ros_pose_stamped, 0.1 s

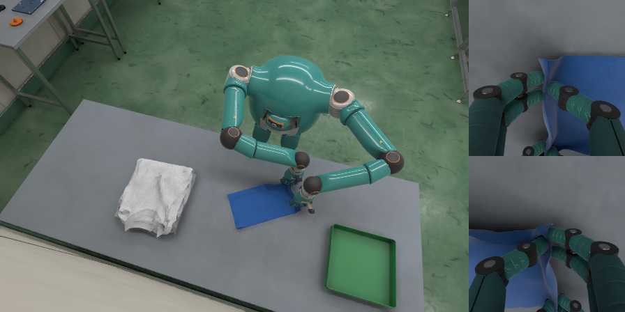R 381 120 31, 1 -1 -100, -49 87 -1, 0, tips 0 -7 143, 12 8 145, -12 10 145. L 476 182 30, 0 -1 -100, 50 -87 1, 3, tips 0 9 144, 12 -10 145, -12 -10 145. Base. Camera 930 -6 1218, -45 -13 -88, -29 96 1
right_pose: {position: {x: 0.3811, y: 0.1197, z: 0.0308}, orientation: {x: -0.256, y: 0.967, z: -0.005, w: 0.003}}
right_gripper: {position: 0.0000}
right_thumb: {thumb_x: 0.0000, thumb_y: -0.0067, thumb_z: 0.1428}
right_index: {index_x: 0.0115, index_y: 0.0084, index_z: 0.1450}
right_middle: {middle_x: -0.0115, middle_y: 0.0102, middle_z: 0.1453}
left_pose: {position: {x: 0.4757, y: 0.1821, z: 0.0295}, orientation: {x: 0.966, y: 0.257, z: 0.000, w: 0.005}}
left_gripper: {position: 0.0026}
left_thumb: {thumb_x: 0.0000, thumb_y: 0.0093, thumb_z: 0.1438}
left_index: {index_x: 0.0115, index_y: -0.0103, index_z: 0.1454}
left_middle: {middle_x: -0.0115, middle_y: -0.0104, middle_z: 0.1454}
base: {forward: 0.0000, left: 0.0000, turn_left: 0.000}

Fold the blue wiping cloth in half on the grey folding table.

right_pose: {position: {x: 0.3865, y: 0.1108, z: 0.0438}, orientation: {x: -0.256, y: 0.967, z: 0.003, w: -0.002}}
right_gripper: {position: 0.0003}
right_thumb: {thumb_x: 0.0000, thumb_y: 0.0003, thumb_z: 0.1396}
right_index: {index_x: 0.0115, index_y: 0.0028, index_z: 0.1429}
right_middle: {middle_x: -0.0115, middle_y: 0.0023, middle_z: 0.1423}
left_pose: {position: {x: 0.4822, y: 0.1729, z: 0.0415}, orientation: {x: 0.966, y: 0.257, z: -0.001, w: -0.001}}
left_gripper: {position: 0.0000}
left_thumb: {thumb_x: 0.0000, thumb_y: 0.0002, thumb_z: 0.1396}
left_index: {index_x: 0.0115, index_y: -0.0033, index_z: 0.1423}
left_middle: {middle_x: -0.0115, middle_y: -0.0031, middle_z: 0.1425}
